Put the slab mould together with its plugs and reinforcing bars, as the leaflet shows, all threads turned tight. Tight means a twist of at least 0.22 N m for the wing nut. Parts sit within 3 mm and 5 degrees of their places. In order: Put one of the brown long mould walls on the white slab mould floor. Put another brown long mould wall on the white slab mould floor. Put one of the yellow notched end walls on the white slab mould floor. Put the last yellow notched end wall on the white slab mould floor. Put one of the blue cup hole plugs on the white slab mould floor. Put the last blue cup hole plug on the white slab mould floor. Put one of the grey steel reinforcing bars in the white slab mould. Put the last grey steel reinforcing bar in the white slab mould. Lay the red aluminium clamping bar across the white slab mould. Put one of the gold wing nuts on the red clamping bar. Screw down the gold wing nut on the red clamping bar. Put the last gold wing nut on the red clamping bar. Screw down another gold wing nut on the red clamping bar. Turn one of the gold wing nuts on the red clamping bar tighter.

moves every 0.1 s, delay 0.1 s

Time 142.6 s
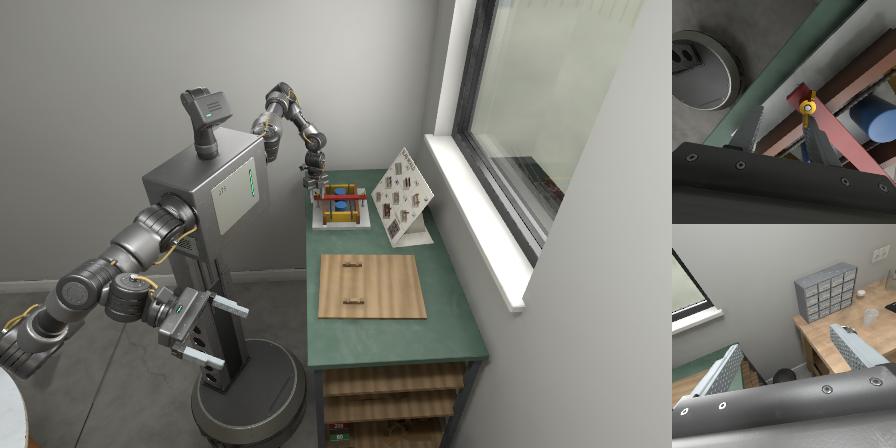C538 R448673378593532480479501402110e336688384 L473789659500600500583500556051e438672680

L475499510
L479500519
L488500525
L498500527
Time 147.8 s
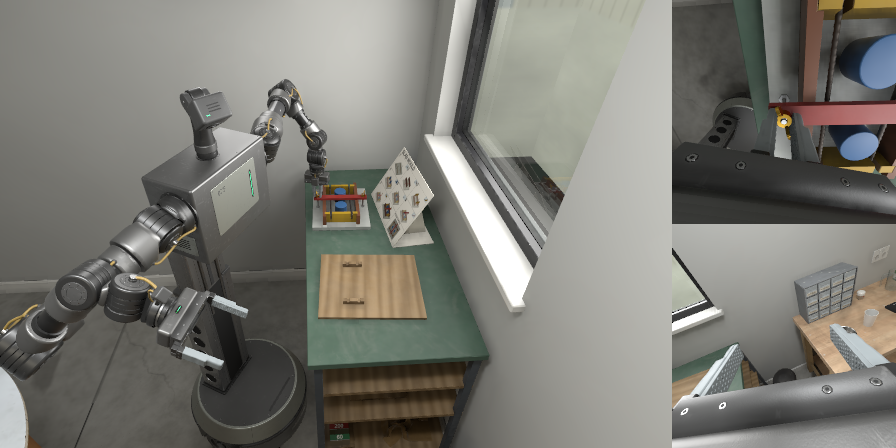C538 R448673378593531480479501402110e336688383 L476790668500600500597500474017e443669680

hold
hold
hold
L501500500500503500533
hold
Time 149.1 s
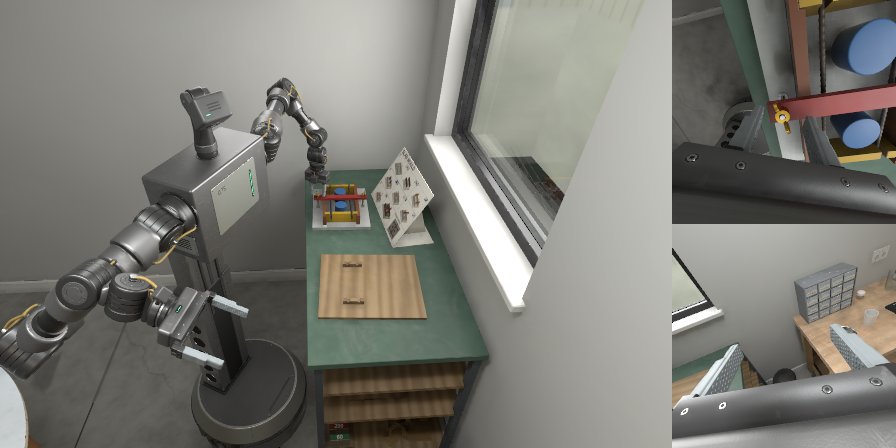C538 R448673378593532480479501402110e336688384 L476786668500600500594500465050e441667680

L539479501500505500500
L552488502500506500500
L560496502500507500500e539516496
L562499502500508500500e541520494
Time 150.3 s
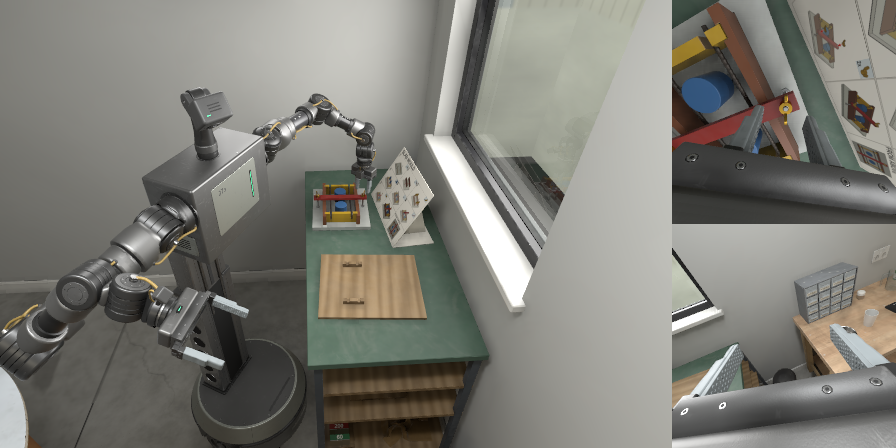C538 R448673378593532480479501402110e336688383 L531783670500600499582500443050e479681669

L500501500
hold
hold
L500506500500498500500
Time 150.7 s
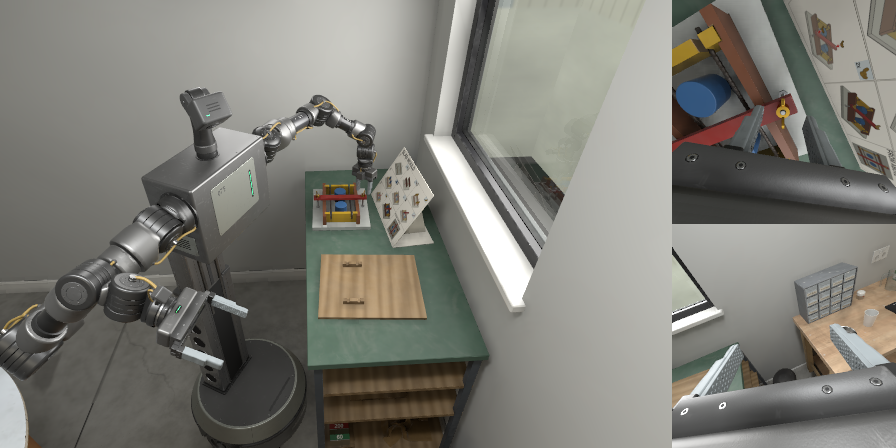C538 R448673378593531480479501402110e336688383 L531784670500600499582500443050e479681669

L500512500500496500500
L500515500501495500500
L499514501501495500500
L499509500
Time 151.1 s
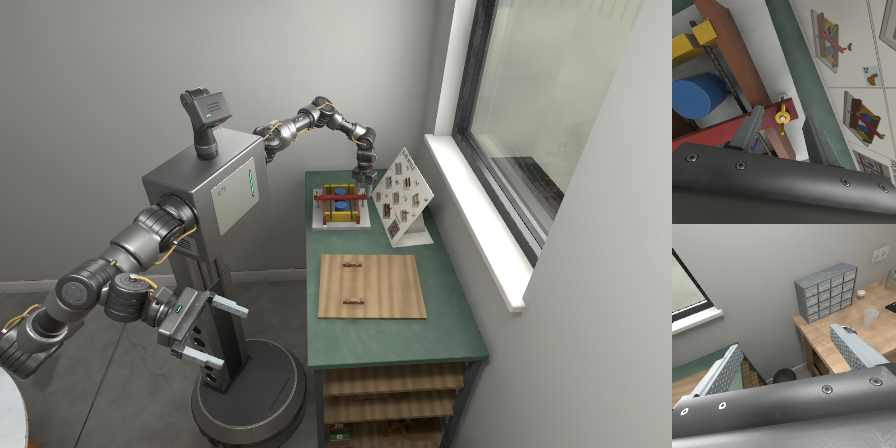C538 R448673378593532480479501402110e336688383 L531788670500600500585500447050e480683668

L499503500500498500500
hold
L500500500500500500460
L500500500500500500460
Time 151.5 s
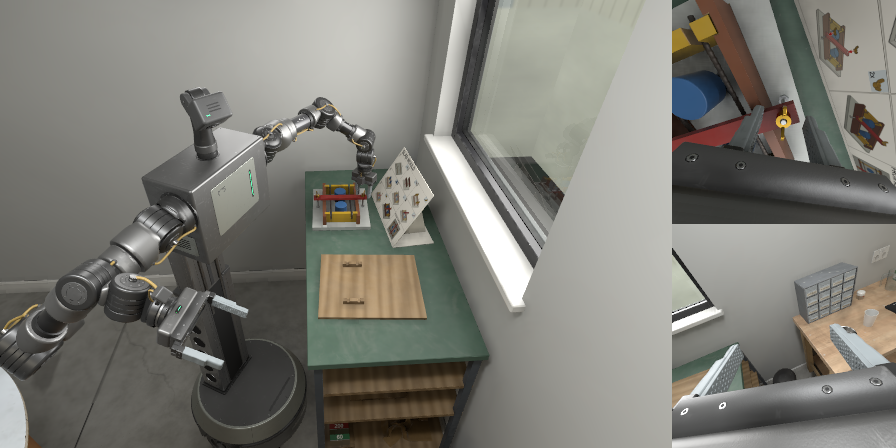C538 R448673378593531480479501402110e336688383 L531790670500600500586500449050e481684668

L500500500500500500460
L500500500500500500460
L500500500500500500469
hold
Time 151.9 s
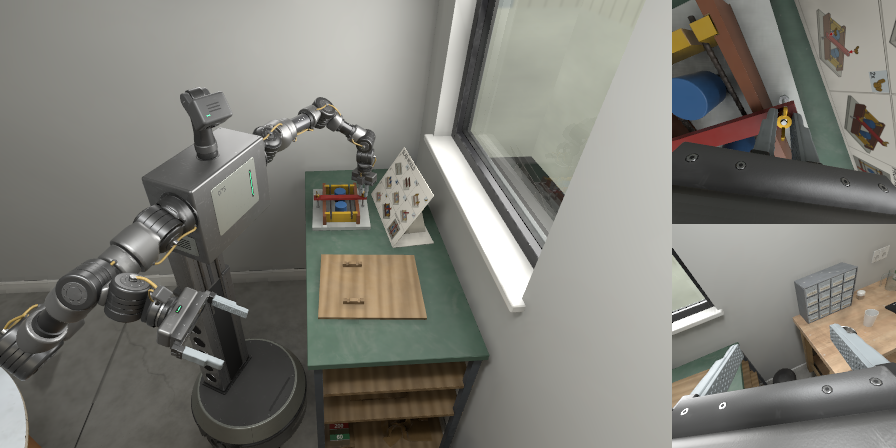C538 R448673378593532480479501402110e336688383 L531790670500600500586500449017e481684668

L501500500500501500500
L501500500500508500500
L501500500500515500500
L501500499500520500500
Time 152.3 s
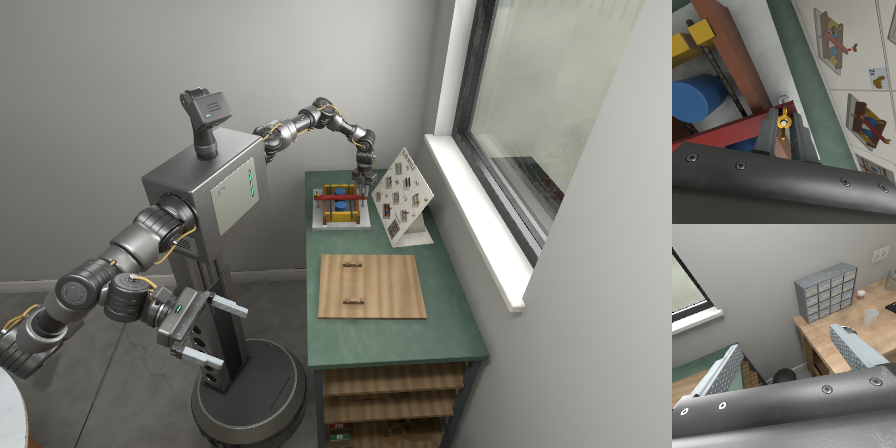C538 R448673378593531480479501402110e336688383 L531790670500600500581500441016e481684668

L501500499500521500500
L501500499500521500500
L501500499500521500500
L501500499499521499500
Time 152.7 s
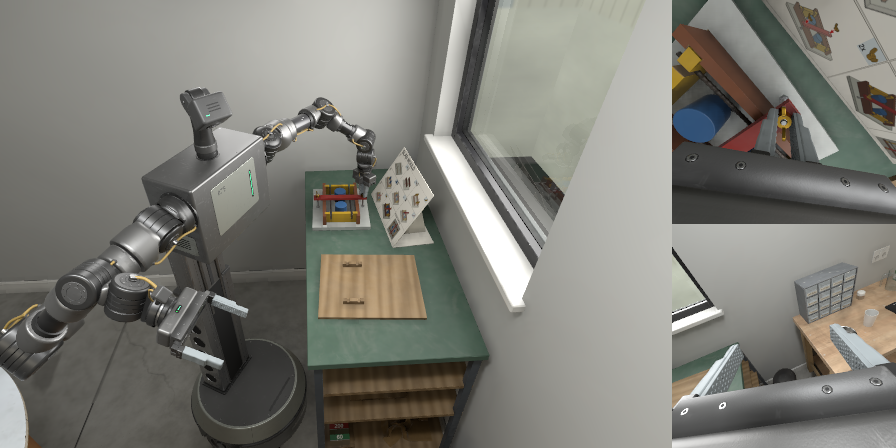C538 R448673378593531480479501402110e336688383 L531790670500600500564500423016e481684668

L501500499499521499500
L501500499500521500500
L501500499500521500500
L501500499500521500500
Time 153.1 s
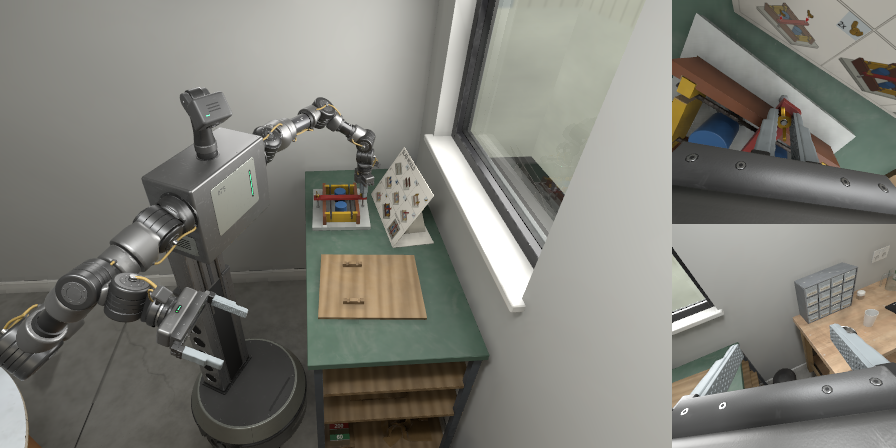C538 R448673378593531480479501402110e336688383 L531790670500600500538500407016e481684668

L501500499500521500500
L501500499500521500500
L501500499500521500500
L500500499500521500500
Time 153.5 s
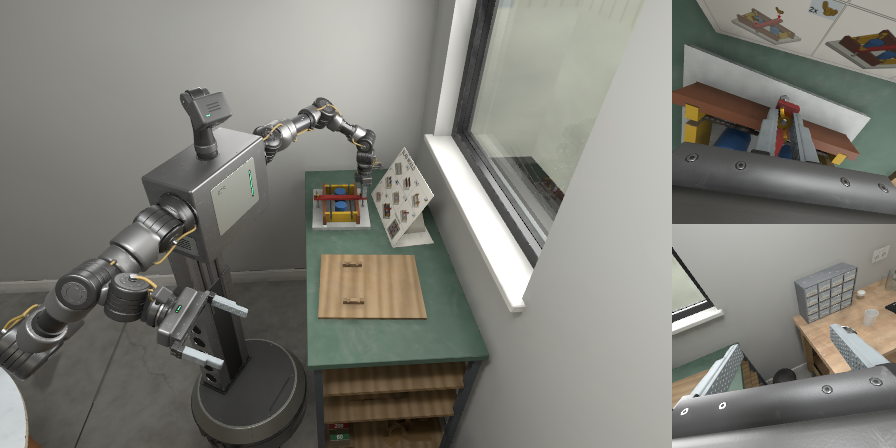C538 R448673378593531480479501402110e336688383 L531790670500600500511500401016e481684668

L500500499500521500500
L500500499499521500500
L500500499499521500500
L500500499500521500500
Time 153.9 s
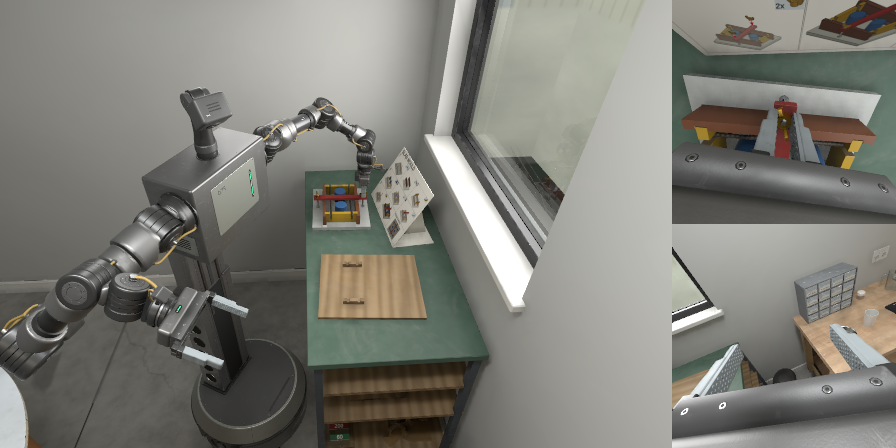C538 R448673378593532480479501402110e336688383 L531790670500600500483500401017e481684668

L500500499500521500500
L500499499500521500500
L500499499500521500500
L500499499500521500500
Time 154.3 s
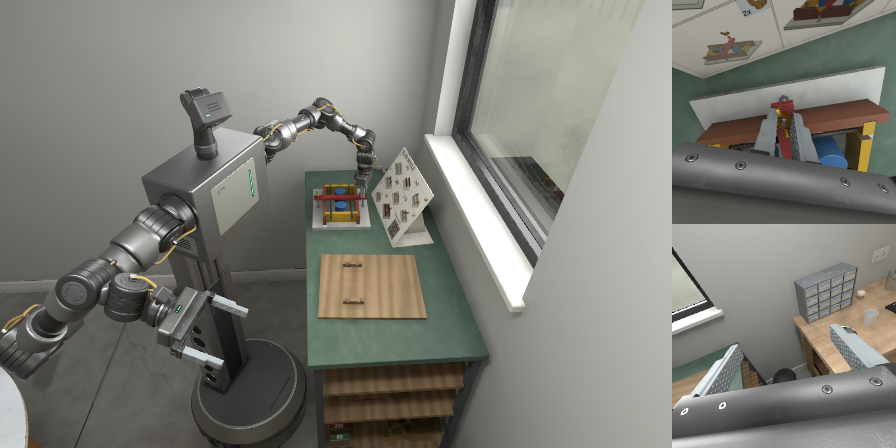C538 R448673378593532480479501402110e336688383 L531790670500600500457500410017e481684668

L500499499500520500500
L500499499500514499500
hold
hold
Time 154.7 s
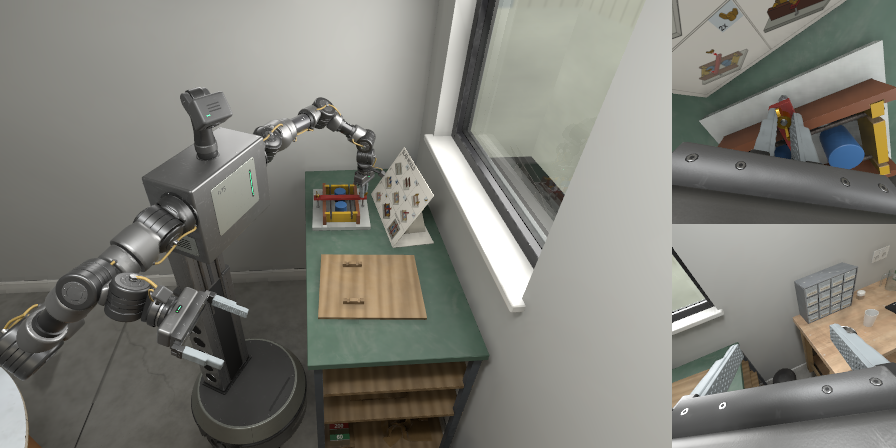C538 R448673378593532480479501402110e336688383 L531790670500600500441500419017e481684668

hold
L500499499500501500533
hold
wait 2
L500500500
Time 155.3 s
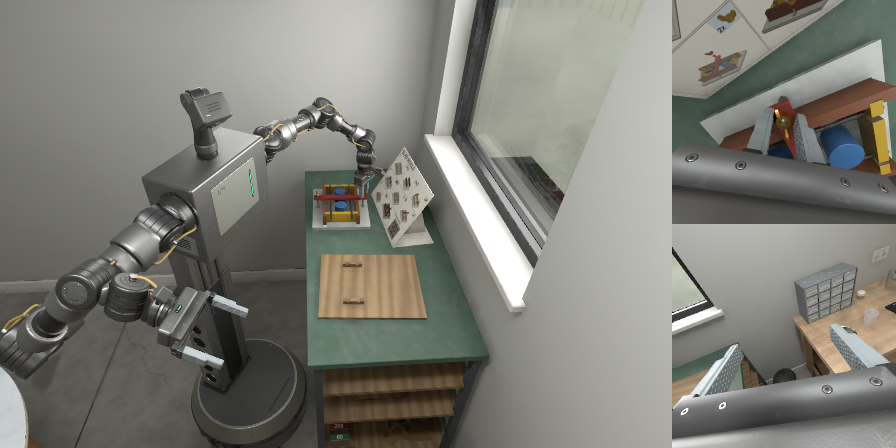C538 R448673378593531480479501402110e336688383 L531790669500600500441500419034e481684668

hold
L500495501
L500485501
L497472503
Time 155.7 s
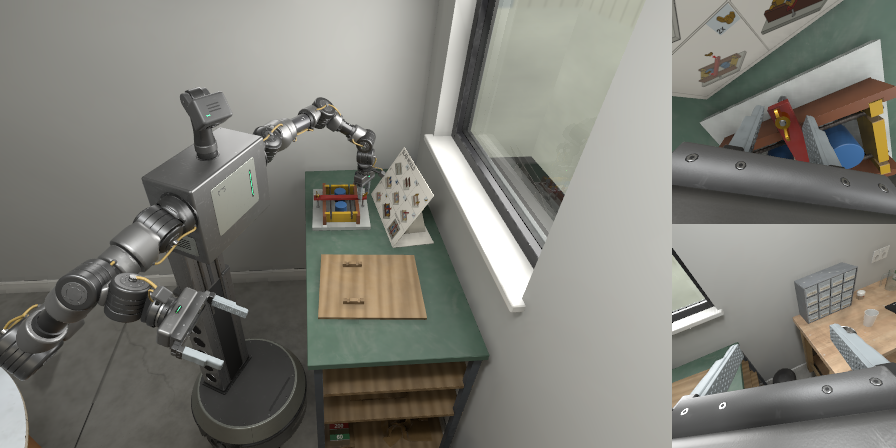C538 R448673378593532480479501402110e336688383 L531788669500600500441500420050e480683668

L492463506
L485459513
Re501500500 L477461520e468485515
L472465524e465487514
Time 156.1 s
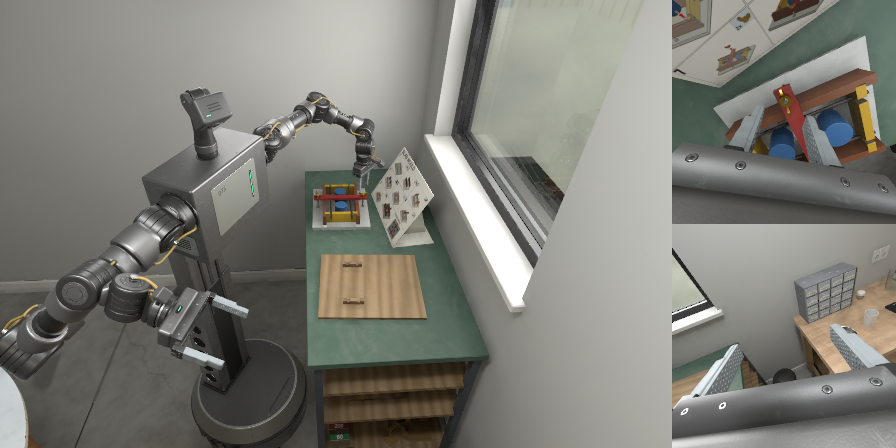C538 R448673378593532480479501402110e336688383 L527774673500600500440500420050e471676673

L472469524
L475473521
L482479515e481485505
L489487509e490487502
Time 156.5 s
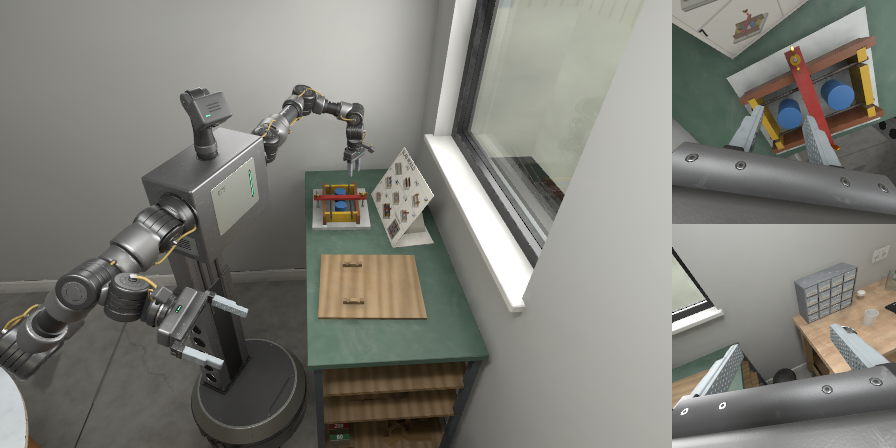C538 R448672378593531480479501402110e337688383 L517762682500600500441500420050e459671677

L495494504e497491500
hold
hold
hold
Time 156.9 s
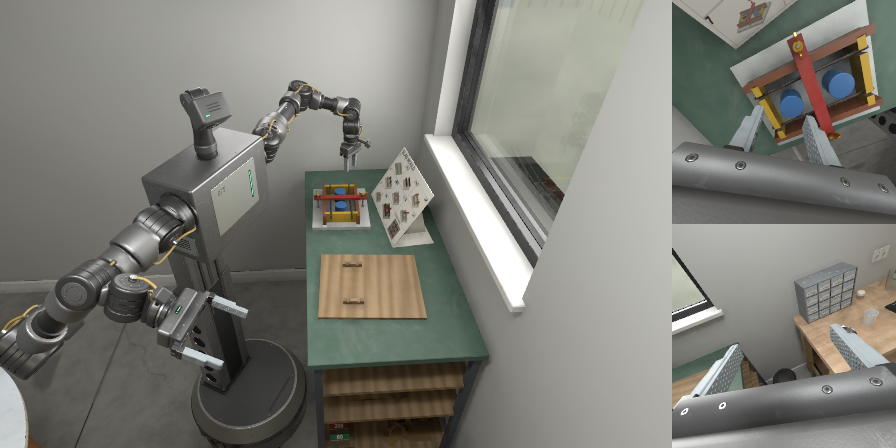C538 R448673378593532480479501402110e337688383 L515760683500600500441500420050e458669677

hold
hold
hold
hold
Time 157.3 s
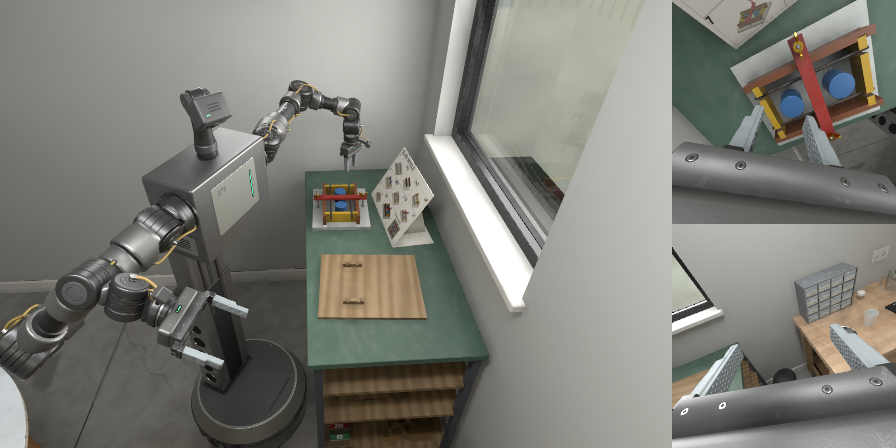C538 R448673378593531480479501402110e337688383 L515760683500600500441500420050e459669677

hold
hold
hold
hold
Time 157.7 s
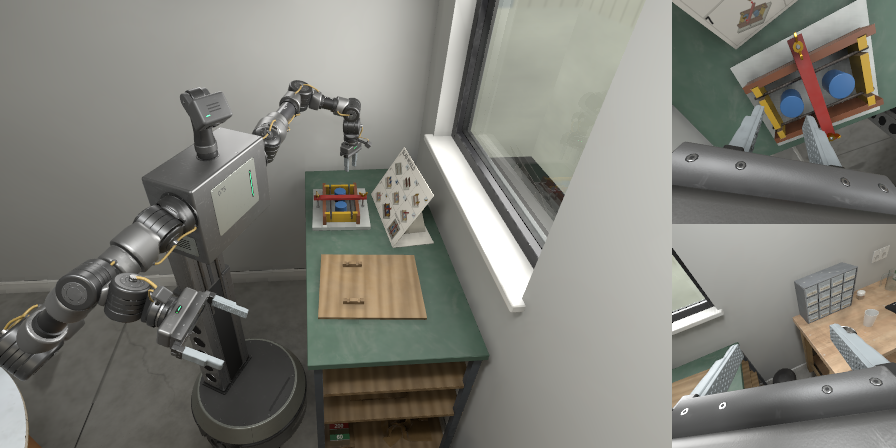C538 R448673378593532480479501402110e337688383 L515760683500600500441500420050e459669677

hold
hold
hold
hold
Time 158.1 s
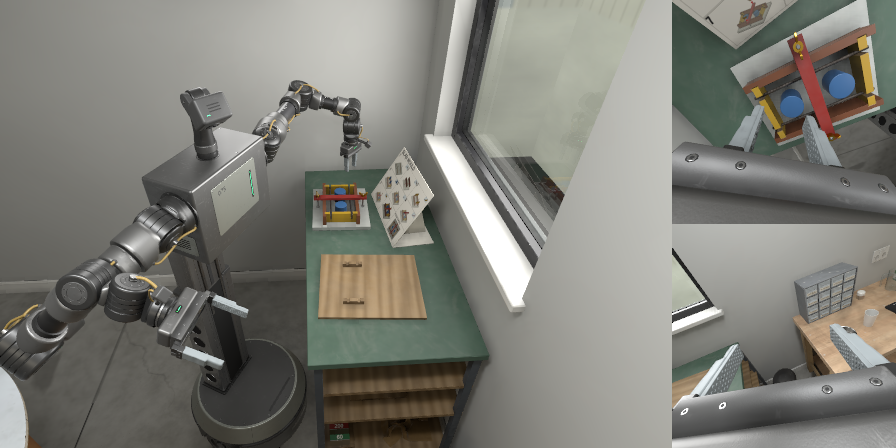C538 R448673378593532480479501402110e337688383 L515760683500600500441500420050e459669677

done
